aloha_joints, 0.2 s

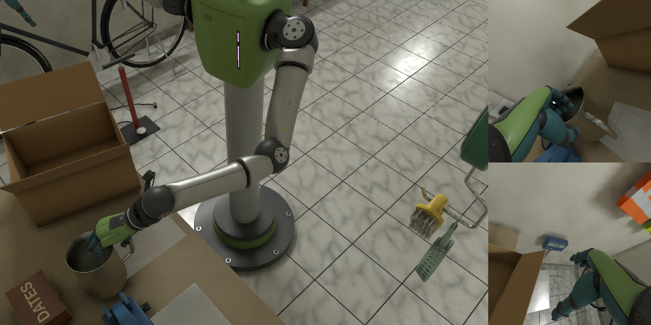R joints 105 80 -73 104 66 -103 57, 476 -513 461, 0 0 -100, 73 -68 0, 96, tips 15 -12 123, 21 106 124, 4 106 125, -13 107 122, -28 104 102. L joints 57 20 -41 61 66 -57 -27, 737 113 175, 15 -15 -98, -69 69 -21, 40, tips 15 -21 124, 21 -75 125, 4 -76 125, -13 -75 121, -27 -77 109. Camera 968 694 1081, -54 -39 -75, -58 81 0
[0.998, 0.351, -0.712, 1.056, 1.146, -0.988, -0.477, 0.41, 0.015, -0.021, 0.124, 0.021, -0.075, 0.125, 0.004, -0.076, 0.125, -0.013, -0.075, 0.121, -0.027, -0.077, 0.109, 1.830, 1.389, -1.271, 1.808, 1.146, -1.796, 0.987, 1.00, 0.015, -0.012, 0.123, 0.021, 0.106, 0.124, 0.004, 0.106, 0.125, -0.013, 0.107, 0.122, -0.028, 0.104, 0.102]

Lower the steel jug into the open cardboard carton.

[0.970, 0.338, -0.711, 1.026, 1.147, -0.950, -0.513, 0.38, 0.015, -0.022, 0.124, 0.021, -0.073, 0.125, 0.004, -0.075, 0.125, -0.013, -0.075, 0.121, -0.027, -0.077, 0.109, 1.830, 1.389, -1.271, 1.808, 1.146, -1.796, 0.987, 1.00, 0.015, -0.012, 0.123, 0.021, 0.106, 0.124, 0.004, 0.106, 0.125, -0.013, 0.107, 0.122, -0.028, 0.104, 0.102]
